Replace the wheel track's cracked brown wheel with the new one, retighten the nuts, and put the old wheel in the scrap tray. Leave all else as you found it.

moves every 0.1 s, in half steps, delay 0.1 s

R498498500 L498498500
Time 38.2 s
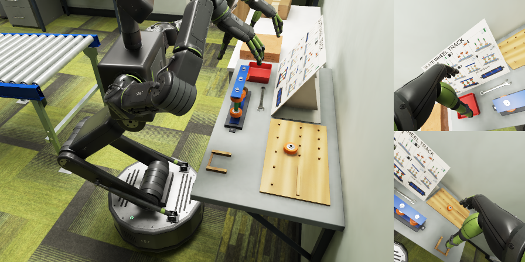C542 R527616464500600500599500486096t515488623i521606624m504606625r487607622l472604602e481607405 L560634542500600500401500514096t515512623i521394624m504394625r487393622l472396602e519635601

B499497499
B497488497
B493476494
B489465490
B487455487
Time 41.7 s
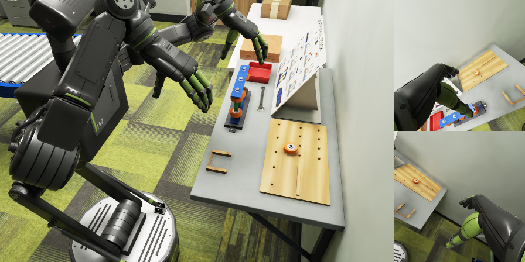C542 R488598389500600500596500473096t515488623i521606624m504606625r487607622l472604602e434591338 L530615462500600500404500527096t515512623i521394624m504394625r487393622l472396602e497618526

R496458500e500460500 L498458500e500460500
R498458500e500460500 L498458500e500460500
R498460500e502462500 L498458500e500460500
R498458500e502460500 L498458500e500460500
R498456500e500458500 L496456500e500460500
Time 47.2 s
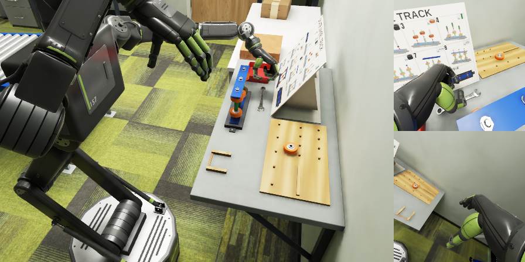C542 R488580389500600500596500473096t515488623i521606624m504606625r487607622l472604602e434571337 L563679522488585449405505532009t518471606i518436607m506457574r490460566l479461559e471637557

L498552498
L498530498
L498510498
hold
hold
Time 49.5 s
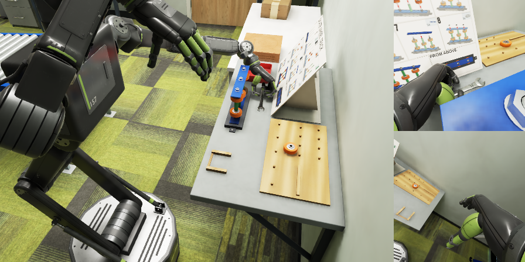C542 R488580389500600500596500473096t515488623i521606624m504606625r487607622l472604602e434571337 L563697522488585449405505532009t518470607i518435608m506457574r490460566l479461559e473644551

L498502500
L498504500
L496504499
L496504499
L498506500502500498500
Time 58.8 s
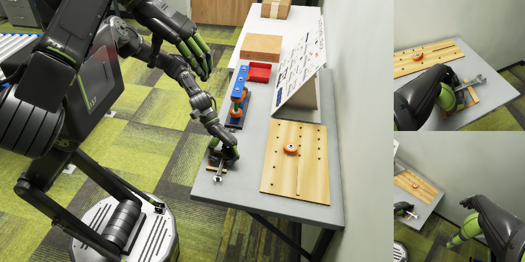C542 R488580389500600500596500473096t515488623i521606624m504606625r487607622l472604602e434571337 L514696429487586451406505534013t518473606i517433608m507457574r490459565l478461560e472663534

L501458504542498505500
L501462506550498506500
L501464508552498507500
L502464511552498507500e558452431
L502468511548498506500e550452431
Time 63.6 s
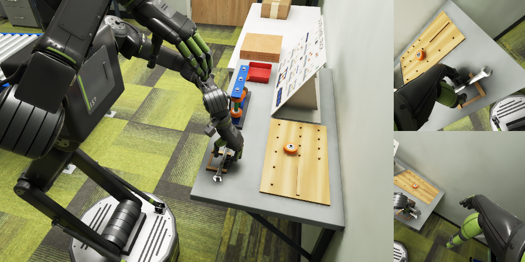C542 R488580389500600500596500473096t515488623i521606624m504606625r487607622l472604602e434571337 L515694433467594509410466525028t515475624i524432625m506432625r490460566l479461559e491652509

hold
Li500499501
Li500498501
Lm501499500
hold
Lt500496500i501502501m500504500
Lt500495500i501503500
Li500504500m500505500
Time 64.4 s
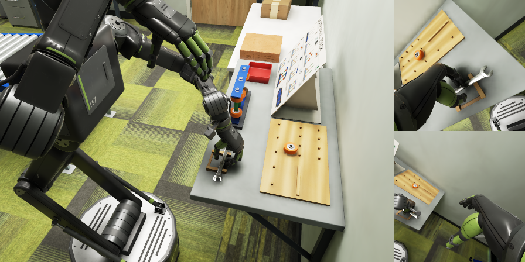C542 R488580389500600500596500473096t515488623i521606624m504606625r487607622l472604602e434571337 L515695433468594509409466525024t515473624i524435625m506433625r490460566l479461559e490653509

Lt500496500i500505500m500505500
L496500501t500496500m500505500
Li500504500m500505500
Lt500496500i500504500m500505500
Lt500496500i500504500m500505500
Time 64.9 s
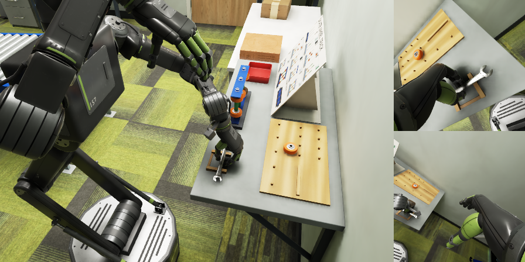C542 R488580389500600500596500473096t515488623i521606624m504606625r487607622l472604602e434571337 L515696433467594509409466525011t515467624i524441625m506441625r490460566l479461559e490653509

Lt500501500i500499500m500505500
Lm500506500
Lt500498500i500501500m500501500
Lt501492498i500504499m500502498r500500499l500500499
Lt501489497i499505499m500502497r500500497l500500497
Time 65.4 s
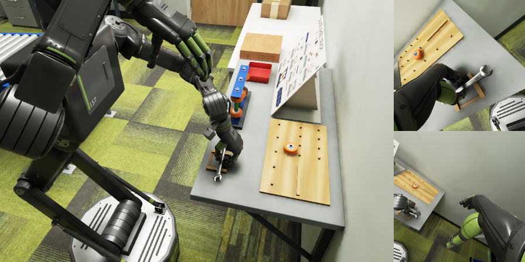C542 R488580389500600500596500473096t515488623i521606624m504606625r487607622l472604602e434571337 L515696433467594509410466525008t515467625i524443625m506446626r490460566l479461559e490653509

Li499504499m499504498l501500497
Lt500495499m499504498r500500497
Li500503499r500500497l501499497
hold
Lt500496499m500503499l500500498
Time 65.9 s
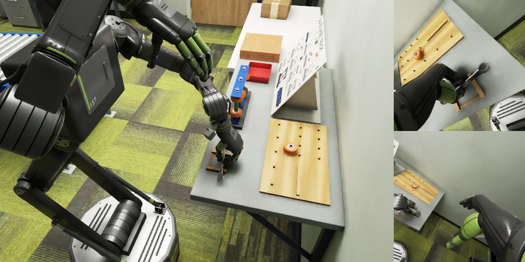C542 R488580389500600500596500473096t515488623i521606624m504606625r487607622l472604602e434571337 L515696433467594509410466525000t516462624i523446625m506447624r490460562l479460555e490653509

L498494502498500489500t500499500i500501500m500501500r500500501l500501501
L496492501493500479500t500501500i500499500m500499500l500500502
L495492503492498474500i499498500m500498500l500500502
L495490503494498475500
L496492501497500483500
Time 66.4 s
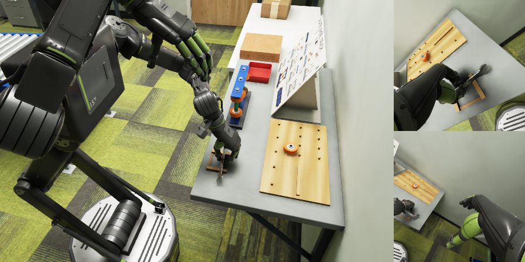C542 R488580389500600500596500473096t515488623i521606624m504606625r487607622l472604602e434571337 L515695433482598505405481526003t515463624i523444625m506446625r491460562l479461556e489654512

hold
hold
Li501501500
Lt499497501i501503501m500504501r500500504l500500503
hold
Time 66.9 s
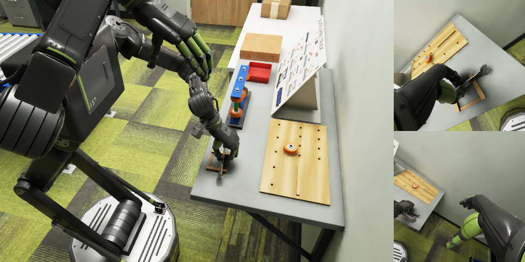C542 R488580389500600500596500473096t515488623i521606624m504606625r487607622l472604602e434571337 L515694433486599504405486526004t515463624i523444625m506445625r491460562l479461556e488654513

Lt500501500i500505500
Lt501492497i499504498m500503498r499500500
Lt502482493i498507496m500506495r499500497l500500498
Lt503473488i497510495m499509493r500500497
Lt503474489m499511494r500500497l501500497
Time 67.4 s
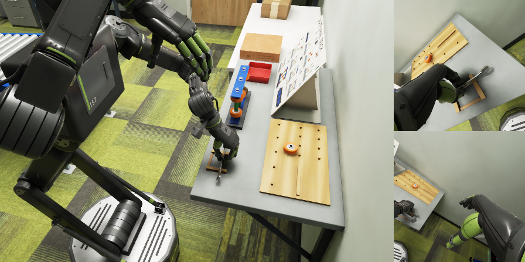C542 R488580389500600500596500473096t515488623i521606624m504606625r487607622l472604602e434571337 L515694433486599504405486526000t515461624i524446625m506448625r490460564l478461558e488654513

Li498511495r500500497
Lt503477490i498512495l501499498
L498492502r500500497l501499498
L497470506l500500498
L496444513500498502500r500499497l500500498e515474507
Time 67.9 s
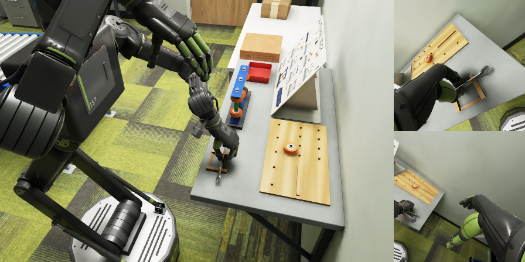C542 R488580389500600500596500473096t515488623i521606624m504606625r487607622l472604602e434571337 L515693433486599504405485526000t515460624i524446625m506448625r490460560l479460555e489654513

L495424528501496508500
L495414540504494515500r500499498l500499498
L496408546503494517500e519452517
L496410548503494517500r500499498e526428529
L497412554505492519500e526408541
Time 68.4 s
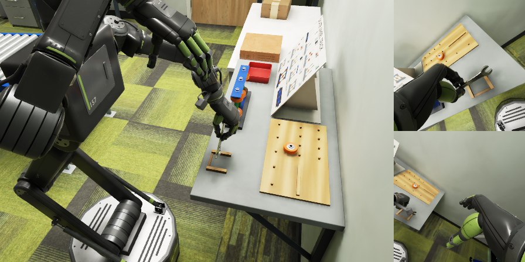C542 R488580389500600500596500473096t515488623i521606624m504606625r487607622l472604602e434571337 L514672442476597505405476522000t515460624i524447625m506448625r490459557l478459552e493645517

L499418565504488523500r500499499l500499499e516402551
L503428578499472530500e499410569
L507442590494458537500r499498499e483422578
L508456601493452541500e470438582
L507468605493450541500e461464579
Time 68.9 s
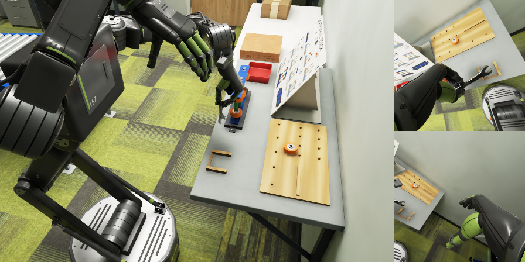C542 R488580389500600500596500473096t515488623i521606624m504606625r487607622l472604602e434571337 L514654461452587495413452500000t515460624i524447625m506448625r490457556l478458551e495622533

L509470605493450541500
L509472605493452541500e457480562
L507482605491454541500e454484559
L505492602488458537500e448494558
L501506602483464530500
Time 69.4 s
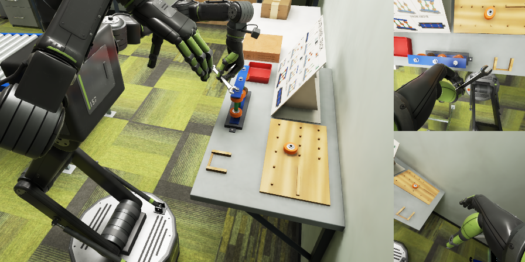C542 R488580389500600500596500473096t515488623i521606624m504606625r487607622l472604602e434571337 L515647488432562462444422472000t515460624i524446625m506448625r490457556l478458551e483615552

L499518603480470525500
L497524603478472525500
L495526603478472523500
L497526603478472523500
L499526603478472523500
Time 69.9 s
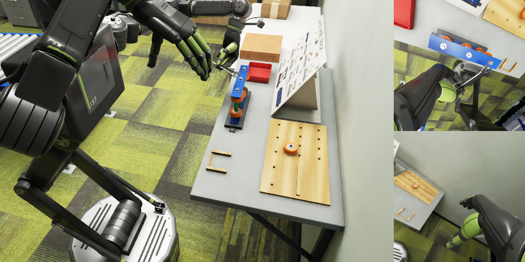C542 R488579389500600500596500473096t515488623i521606624m504606625r487607622l472604602e434571337 L516652516435535432473406478000t515460624i524446625m506448625r490457556l478458551e468616565

L499526601478472523500
L499530591480474521500
L502536563486482514500
L505536533493490507500
L502522511497496504500
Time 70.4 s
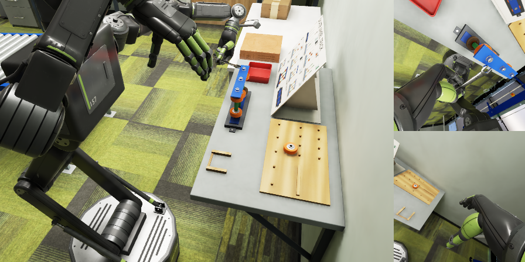C542 R488580390500600500596500473096t515488623i521606624m504606625r487607622l472604602e434571337 L517660538448511415494401491000t516460624i524446625m506448625r490457556l478458551e465619566

L498504500
hold
hold
hold
hold
